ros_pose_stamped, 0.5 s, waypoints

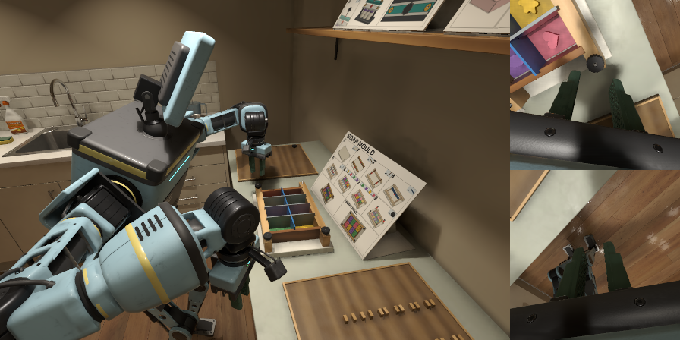R 420 -360 200, 0 0 -100, -24 -97 0, 22. L 370 223 153, 1 0 -100, -88 47 -1, 36. Base. Camera 519 -677 674, -15 86 -49, 99 15 -4
right_pose: {position: {x: 0.4201, y: -0.3598, z: 0.2004}, orientation: {x: -0.993, y: 0.122, z: 0.002, w: 0.000}}
right_gripper: {position: 0.0218}
left_pose: {position: {x: 0.3703, y: 0.2228, z: 0.1526}, orientation: {x: -0.517, y: 0.856, z: -0.004, w: 0.001}}
left_gripper: {position: 0.0355}
base: {forward: 0.0000, left: 0.0000, turn_left: 0.000}

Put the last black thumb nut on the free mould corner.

right_pose: {position: {x: 0.4201, y: -0.3598, z: 0.2004}, orientation: {x: -0.993, y: 0.122, z: 0.002, w: 0.001}}
left_pose: {position: {x: 0.3701, y: 0.2231, z: 0.1517}, orientation: {x: -0.517, y: 0.856, z: -0.005, w: -0.002}}
base: {forward: -0.0117, left: 0.0356, turn_left: 0.000}
